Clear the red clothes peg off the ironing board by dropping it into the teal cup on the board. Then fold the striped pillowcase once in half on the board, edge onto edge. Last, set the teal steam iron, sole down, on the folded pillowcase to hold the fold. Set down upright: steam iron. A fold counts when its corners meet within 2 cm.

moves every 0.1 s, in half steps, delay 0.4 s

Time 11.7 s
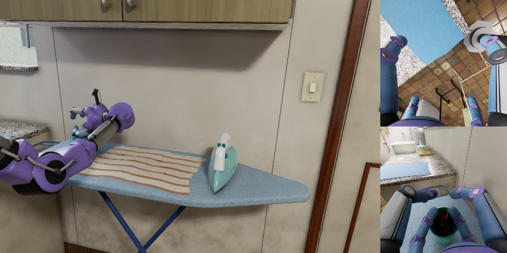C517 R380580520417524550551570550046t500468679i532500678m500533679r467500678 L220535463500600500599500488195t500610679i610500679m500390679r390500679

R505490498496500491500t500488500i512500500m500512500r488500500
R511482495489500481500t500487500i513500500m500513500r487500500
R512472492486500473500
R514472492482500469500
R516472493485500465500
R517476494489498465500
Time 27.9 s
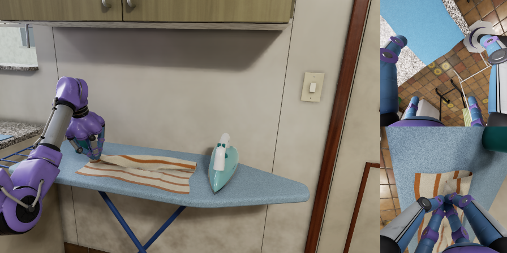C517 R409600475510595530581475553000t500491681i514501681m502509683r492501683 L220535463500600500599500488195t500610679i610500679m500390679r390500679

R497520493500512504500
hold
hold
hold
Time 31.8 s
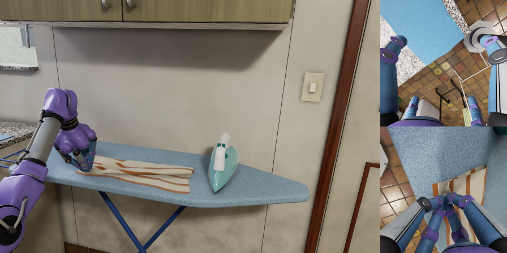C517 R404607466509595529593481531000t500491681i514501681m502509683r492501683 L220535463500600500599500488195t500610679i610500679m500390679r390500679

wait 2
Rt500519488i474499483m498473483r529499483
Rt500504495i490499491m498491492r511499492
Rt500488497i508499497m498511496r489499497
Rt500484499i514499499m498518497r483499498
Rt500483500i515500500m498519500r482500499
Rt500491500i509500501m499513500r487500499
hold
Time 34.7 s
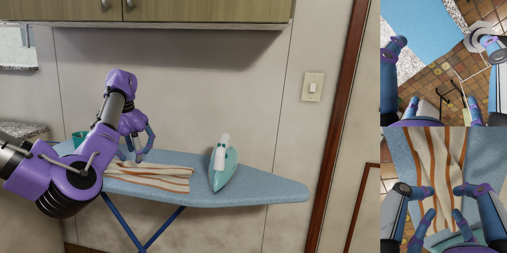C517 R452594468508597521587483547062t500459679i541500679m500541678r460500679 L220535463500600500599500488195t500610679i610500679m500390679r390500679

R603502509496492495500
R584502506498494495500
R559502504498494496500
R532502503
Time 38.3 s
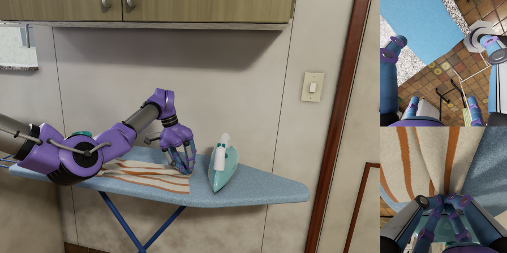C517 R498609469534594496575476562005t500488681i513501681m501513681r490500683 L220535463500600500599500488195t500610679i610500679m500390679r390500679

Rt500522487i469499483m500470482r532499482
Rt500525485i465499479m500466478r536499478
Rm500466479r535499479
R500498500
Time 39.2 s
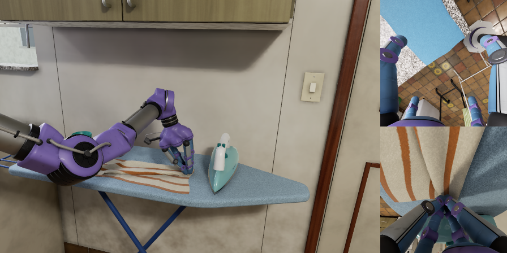C517 R498609469534594496575476562000t500492682i510501684m500511684r491501684 L220535463500600500599500488195t500610679i610500679m500390679r390500679

R491438480t500505498i493499497m500493497r507499497
R484446470t500502496i496499495m500495495r504499495
R481458462t500503496
R481478462r505499495
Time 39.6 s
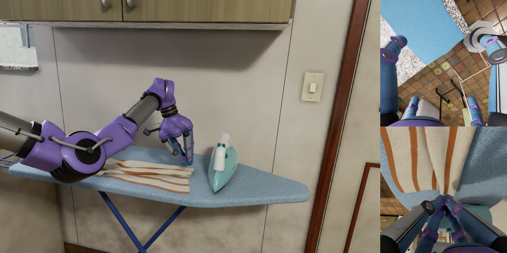C517 R498598468534594496575475562000t500492682i510501684m500511684r491501684 L220535463500600500599500488195t500610679i610500679m500390679r390500679

R484494470t500505496i493500495m500492495r507499495
R490500483t500505497i492499496r508499496
R497500493t500506497i491499495m500491495r509499495
Rt500506497i490500495m500490495
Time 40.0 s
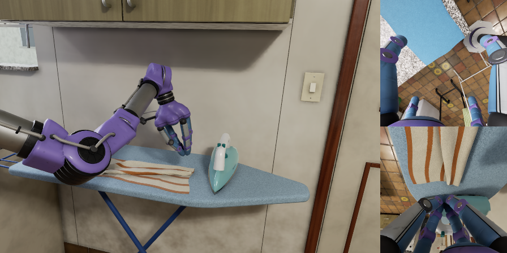C517 R495586462535594497574475562002t500490682i512500683m500512683r489501683 L220535463500600500599500488195t500610679i610500679m500390679r390500679

Ri491500495m500491495r509500495
hold
Ri491500495
hold
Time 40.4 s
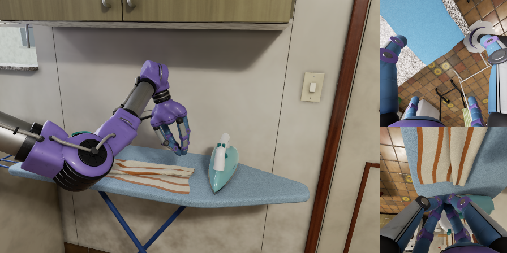C517 R492585458534594496575475562002t500490680i512500682m500511681r489501682 L220535463500600500599500488195t500610679i610500679m500390679r390500679

hold
Rt500505497i491501495
Rr508500495
hold
Rt500505497
R501508506498500496500t500497499i500500497m500499497r500500497
R501516513498500495500t500482500i517500499m500517499r482500500
R501520517498502495500t500472500i529500499m499529499r470500501
R503520516499502494500t500472499i529500499m499529499r471500499
R500520515499500492500r482500499
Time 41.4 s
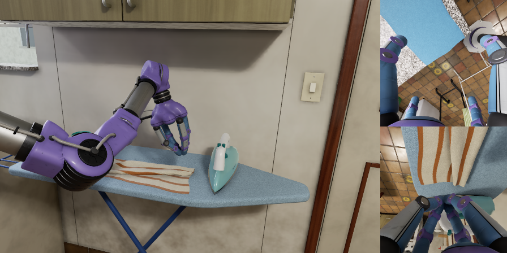C517 R492585458534594496575476562001t500491680i512501681m500512681r488501681 L220535463500600500599500488195t500610679i610500679m500390679r390500679

R500522515497500493500i508500500
R500522515499502492500t500498500m500503500r498499500
R502520514499502492500
R502520514499500494500
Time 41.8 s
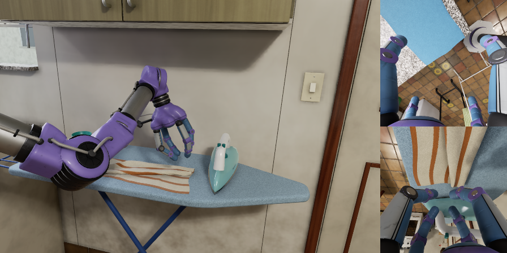C517 R493589461537593494575474561050t500465679i535501679m500534679r465501680 L220535463500600500599500488195t500610679i610500679m500390679r390500679

R501520517499500494500m500499500
R502522514499500494500t500501500i499499499r501500499
R500524511499500494500
R501524506i499499500r501500500
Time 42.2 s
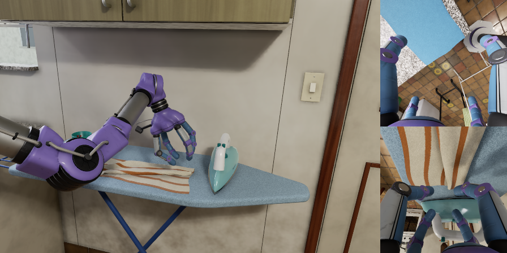C517 R493594464542590492574471561065t500458678i543501679m500542679r458501679 L220535463500600500599500488195t500610679i610500679m500390679r390500679

R499526503
R501526502
R500526500
R500524500
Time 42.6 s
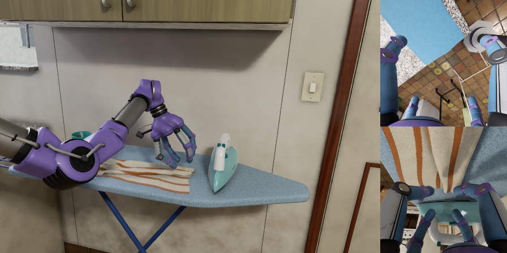C517 R494598467546589491573469561064t500458678i542500679m500542679r459500679 L220535463500600500599500488195t500610679i610500679m500390679r390500679

R500522500500500500500t500504501i495500500m500496501r505500500
R497516503
R494508507t500505500i494500500m500495500r505500500
R495504509t500506500i494500500m500494500r506500500
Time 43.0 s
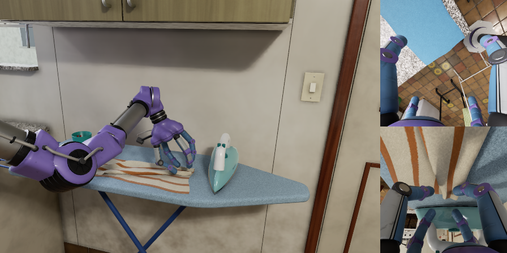C517 R494604468546588491572468561064t500459678i542500679m500542679r459500679 L220535463500600500599500488195t500610679i610500679m500390679r390500679

R495504509t500506500i494500500m500494500r505500500
R495504509t500505500i494500500m500494500r506500500
R493502510t500506500i495500500m500494500r506500500
R493502510t500506500i495500500m500494500r506500500
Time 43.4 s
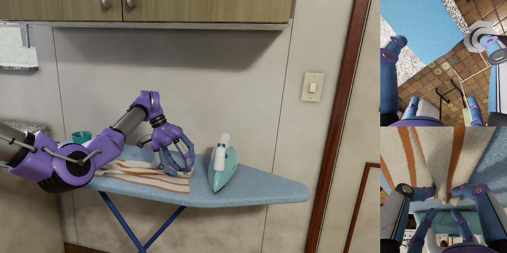C517 R493607468546588491572468561056t500463679i537500679m500538679r463500679 L220535463500600500599500488195t500610679i610500679m500390679r390500679

R494504507t500506500i495500500m500494500r506500500
R494504507t500506500i495500500m500493500r506500500
R495504509t500506500i495500500m500493500r506500500
R495504509t500506499i495500500m500493499r506500499
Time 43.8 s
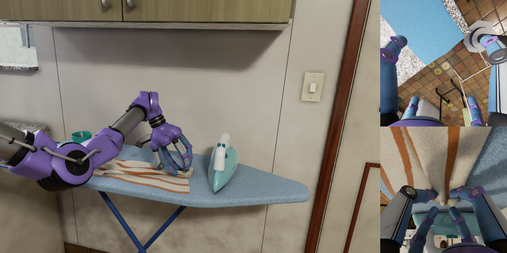C517 R492608470546588491572468561042t500470679i530500679m500531679r470500679 L220535463500600500599500488195t500610679i610500679m500390679r390500679

R494504507t500506499i495500500m500493499r506500499
R496502506t500506499i495500500m500494499r506500499
Ri496500500m500495500r505500500
Rt500504500i495500500m500495500r505500500
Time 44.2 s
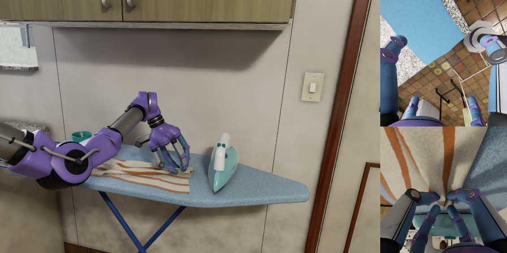C517 R491609472546588491572468561027t500478679i523500679m500524680r477500680 L220535463500600500599500488195t500610679i610500679m500390679r390500679

Rt500504501i495500500m500495500r505500500
Ri495500500m500494500r505500500
Rt500505500i494500500m500494500r505500500
Rt500507499i493499499m500493499r506500499
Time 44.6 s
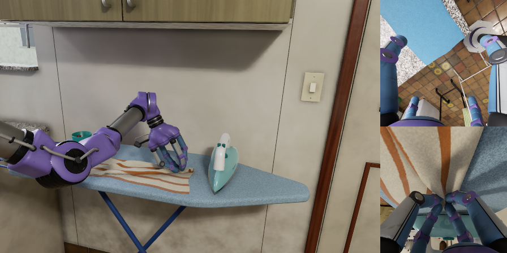C517 R490609473546588491572468561012t500485678i517500679m500516679r483500679 L220535463500600500599500488195t500610679i610500679m500390679r390500679

Ri492499498m500491500r507500499
Rt500509499i496499498m500490500r509500501
Rt500504497m500491498r510500499
Rt500509495i490498495m499490496r512500495
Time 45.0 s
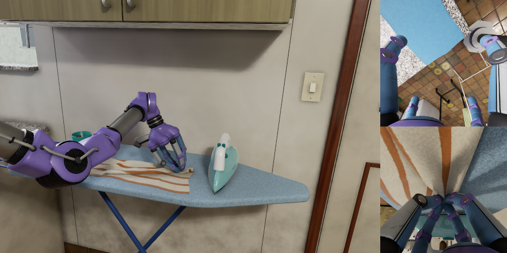C517 R490609473546588491572468561005t500487680i514501680m500512680r487500680 L220535463500600500599500488195t500610679i610500679m500390679r390500679

Rt500515491i479498489m499479490r522500488
Rt500522488i471499483m498470483r529500482
Rt500524486i468499480m498467480r532500480
hold
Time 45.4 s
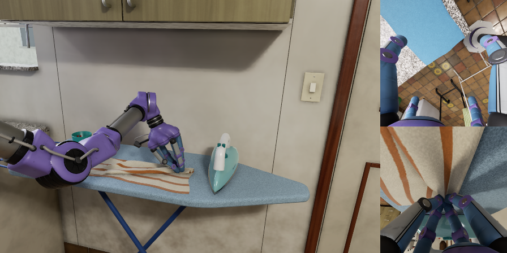C517 R490609473546588491572468561001t500489682i514502681m501509683r488500684 L220535463500600500599500488195t500610679i610500679m500390679r390500679

R499498498
R498484496
R499470494498500501500
R499462494
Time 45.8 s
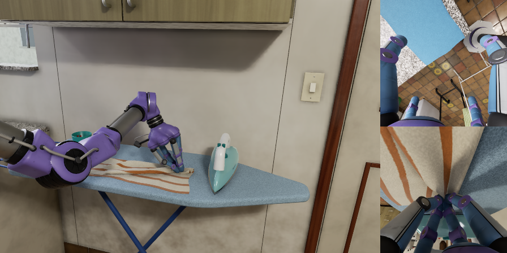C517 R490609473546588491572468561000t500489682i513500682m502507682r491499683 L220535463500600500599500488195t500610679i610500679m500390679r390500679

R500460496498502501500
R500464496496502500500
R498474496
R499488498
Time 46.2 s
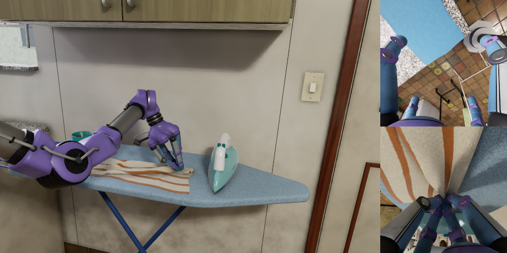C517 R490606472546588491572469562000t500489682i513500682m501507682r491499683 L220535463500600500599500488195t500610679i610500679m500390679r390500679

hold
R500500500
hold
R499494498
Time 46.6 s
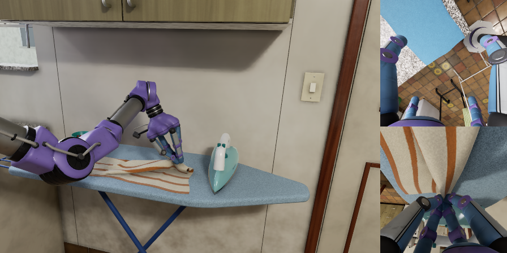C517 R490599471546588489573470562000t500489682i513500682m501507682r491499683 L220535463500600500599500488195t500610679i610500679m500390679r390500679

R497478493
R493462484
R489452474
R487452466
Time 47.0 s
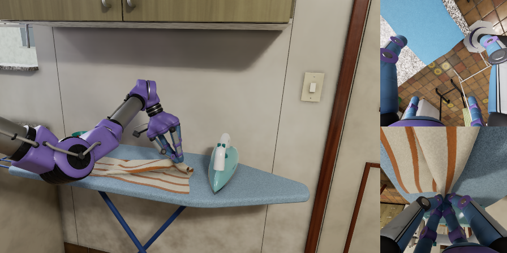C517 R490598471546588489573470562000t500489682i513500682m501507682r491499683 L220535463500600500599500488195t500610679i610500679m500390679r390500679

R485462456
R483476448501500502500
R483490446503500501500
R484498450504500500500
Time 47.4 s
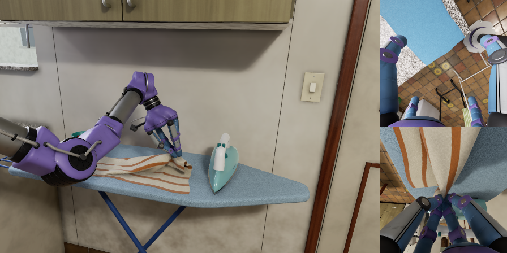C517 R488590467546588489573469562000t500489682i513500682m501507682r491499683 L220535463500600500599500488195t500610679i610500679m500390679r390500679

R486502458504500500500
R489504470505500502500
R493504485
hold
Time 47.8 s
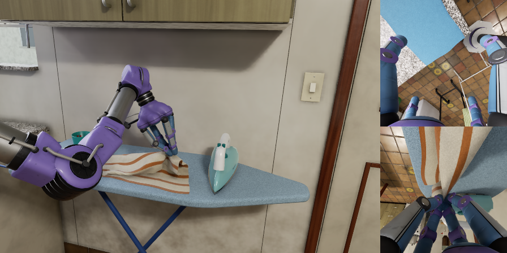C517 R484585457547588492572468561000t500489682i513500682m501507682r491499683 L220535463500600500599500488195t500610679i610500679m500390679r390500679

R500502500498500501500
hold
hold
hold
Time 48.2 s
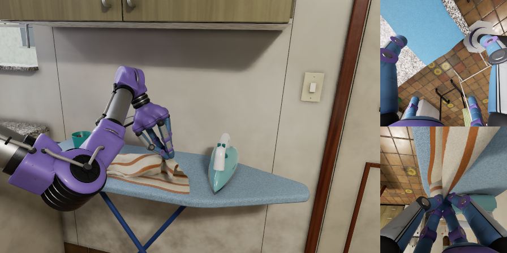C517 R482585452547588495572466561000t500489682i513500682m501507682r490499683 L220535463500600500599500488195t500610679i610500679m500390679r390500679

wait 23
R502520499
R503542501
R505550506
R508544518
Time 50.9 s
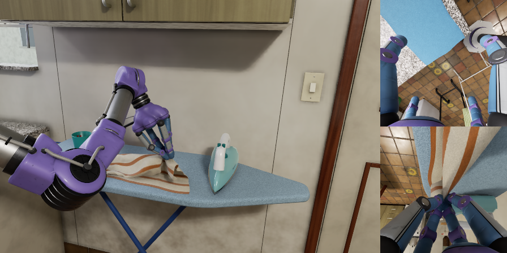C517 R482586451547588494572466561000t500489682i513500682m501507682r490499684 L220535463500600500599500488195t500610679i610500679m500390679r390500679

R511534530
R514526537
R514524537
R515524535
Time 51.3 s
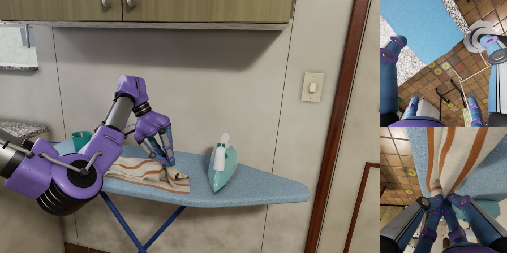C517 R483594452547588493572467561000t500489682i513500682m501507682r490499684 L220535463500600500599500488195t500610679i610500679m500390679r390500679

R515526533
R513528529
R511526524
R508522518
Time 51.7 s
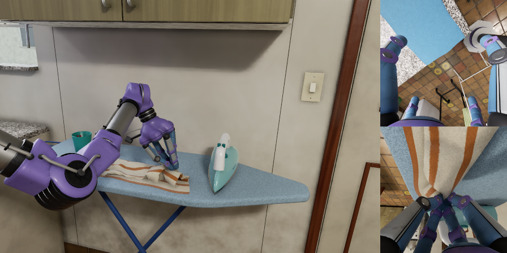C517 R486600460546588493572467561000t500489682i513500682m501507682r490499684 L220535463500600500599500488195t500610679i610500679m500390679r390500679

R504512509
R502504504
hold
hold
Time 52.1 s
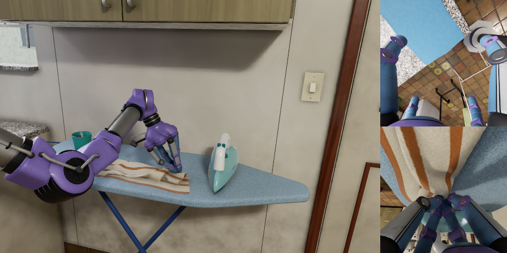C517 R489606466546588493572467561000t500489682i513500682m501507682r490499684 L220535463500600500599500488195t500610679i610500679m500390679r390500679

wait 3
R504488514
R508476527
R510474537
R509478540
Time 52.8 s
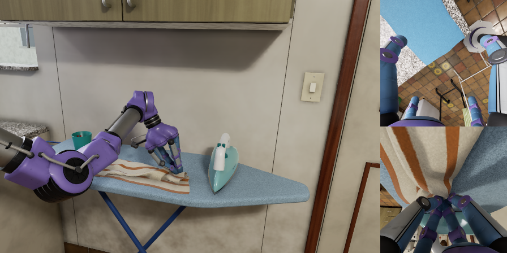C517 R489607467547588494572466561000t500489682i513500682m501507682r490498684 L220535463500600500599500488195t500610679i610500679m500390679r390500679

R511488543
R511498543
R511508535
R508514527
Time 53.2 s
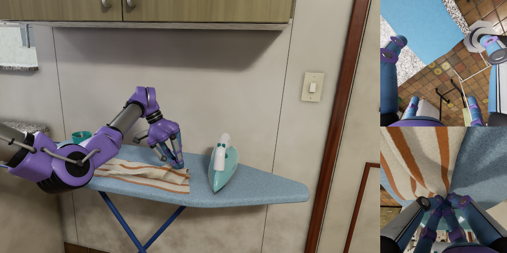C517 R490603471546588494572466561000t500489682i513500682m501507682r490498684 L220535463500600500599500488195t500610679i610500679m500390679r390500679

hold
hold
R500500500
hold
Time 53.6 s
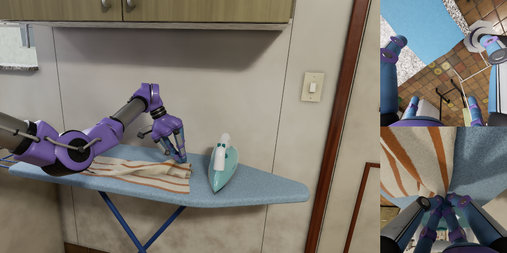C517 R493602480546588493572467561000t500489682i513500682m501507682r490498684 L220535463500600500599500488195t500610679i610500679m500390679r390500679

R501502502
R501508502
R501514506
R501518506
